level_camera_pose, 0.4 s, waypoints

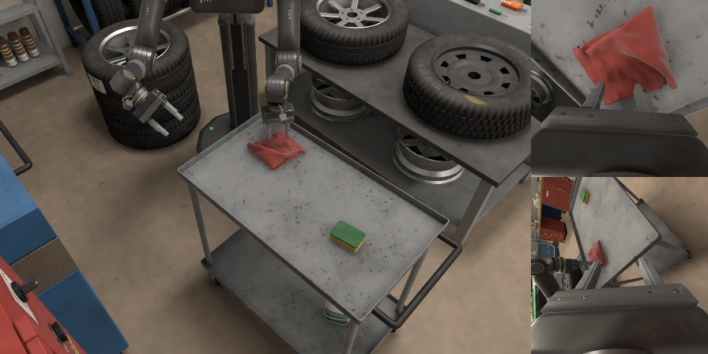R -347 1053 1155, 71 62 -34, -70 68 -22, 70. L 15 1162 1214, 2 100 -4, -99 2 -12, 54. Camera 2001, -2 76 66, 100 3 0
R413763539571562466430568478070 L504791553502600496401502488054

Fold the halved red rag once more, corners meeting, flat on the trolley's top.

L499790553504600495411501454047
